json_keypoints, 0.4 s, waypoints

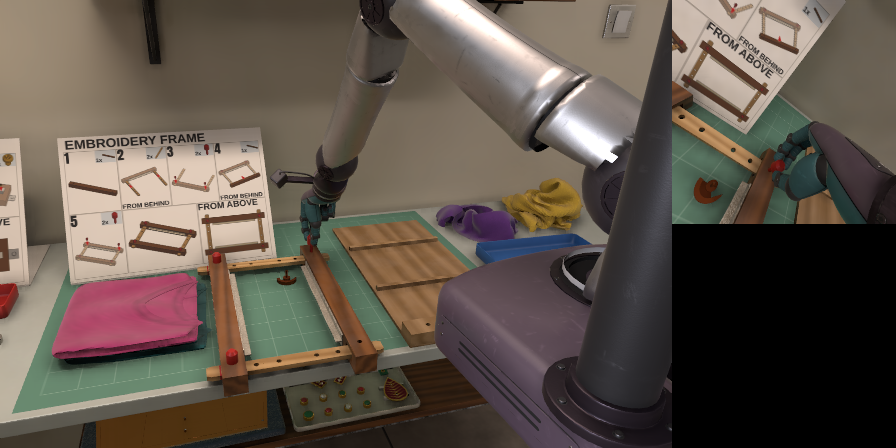R 697 109 70, 3 0 -100, 99 -10 2, 9, tips 15 32 124, 24 58 125, 6 54 125, -10 43 56, -22 42 51. Base. Camera -244 441 538, 85 -35 -40, -37 -93 2
{"arm": {"points": [693.7, 108.4, 189.6, 682.3, 110.4, 69.3, 711.2, 107.4, 70.0], "thumb": [15.2, 32.2, 123.8], "index": [24.3, 58.2, 125.0], "middle": [6.5, 54.4, 125.0], "ring": [-10.0, 43.2, 55.9], "little": [-22.0, 41.8, 50.5]}, "base": [0.0, 0.0, 0.000]}

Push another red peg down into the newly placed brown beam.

{"arm": {"points": [694.5, 107.4, 185.8, 687.6, 109.0, 65.6, 707.4, 106.9, 66.1], "thumb": [17.0, 42.4, 120.8], "index": [22.3, 49.9, 122.0], "middle": [6.4, 52.1, 124.0], "ring": [-10.1, 43.5, 55.8], "little": [-21.3, 41.0, 51.2]}, "base": [0.0, 0.2, 0.000]}
